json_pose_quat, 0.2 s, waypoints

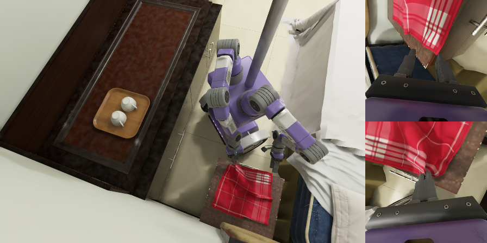R 214 329 85, 12 49 -87, 97 -23 0, 2. L 16 473 62, 42 64 -64, -32 -55 -77, 45. Camera 525 489 1478, -9 -37 -93, -90 42 -8
{"right": {"position": [0.214, 0.329, 0.085], "rotation": [0.160, -0.756, -0.601, -0.203], "gripper": 0.002}, "left": {"position": [0.016, 0.473, 0.062], "rotation": [0.405, -0.872, 0.244, -0.128], "gripper": 0.045}}

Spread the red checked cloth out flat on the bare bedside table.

{"left": {"position": [0.017, 0.474, 0.052]}}
